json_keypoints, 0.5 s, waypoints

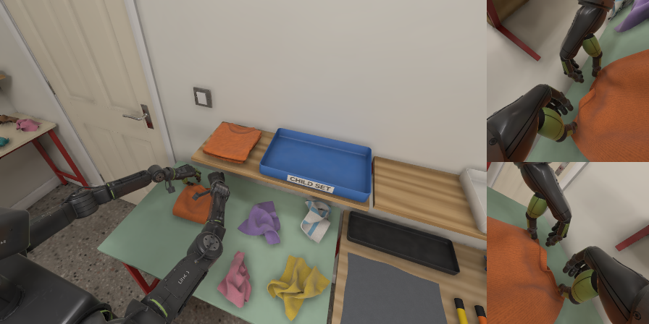R 748 -39 39, 36 12 -92, 69 63 36, 22, tips 15 28 124, 21 66 125, 4 66 125, -12 66 122, -28 68 109. L 736 73 37, 35 -9 -93, -74 58 -33, 22, tips 15 -28 124, 21 -66 126, 4 -65 126, -13 -65 121, -28 -68 109. Base. Camera 54 -475 923, 69 28 -67, 38 -93 0
{"right": {"points": [704.4, -54.0, 149.9, 733.2, -52.5, 31.5, 762.6, -25.9, 46.6], "thumb": [15.2, 28.3, 124.1], "index": [20.9, 65.6, 125.3], "middle": [4.2, 66.0, 125.3], "ring": [-12.1, 65.6, 122.1], "little": [-27.6, 67.7, 109.4]}, "left": {"points": [693.9, 83.2, 148.6, 720.0, 85.2, 29.6, 751.3, 60.6, 43.5], "thumb": [15.2, -28.4, 124.2], "index": [21.5, -65.8, 125.8], "middle": [4.2, -65.4, 125.6], "ring": [-12.7, -65.5, 121.5], "little": [-27.7, -68.0, 109.4]}, "base": [0.0, 0.0, 0.000]}

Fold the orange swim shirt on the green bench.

{"right": {"points": [701.0, -52.2, 158.5, 721.5, -59.5, 35.7, 767.9, -16.5, 59.5], "thumb": [15.2, 11.3, 124.1], "index": [20.9, 82.6, 125.3], "middle": [4.2, 82.5, 125.2], "ring": [-12.1, 82.1, 121.1], "little": [-28.1, 84.7, 109.4]}, "left": {"points": [689.8, 87.6, 157.5, 711.2, 93.3, 36.5, 751.7, 61.5, 54.4], "thumb": [15.2, -21.4, 124.3], "index": [21.5, -71.8, 125.8], "middle": [4.2, -72.4, 125.6], "ring": [-12.7, -72.5, 121.5], "little": [-27.7, -75.0, 109.4]}, "base": [-0.2, 0.1, 0.000]}
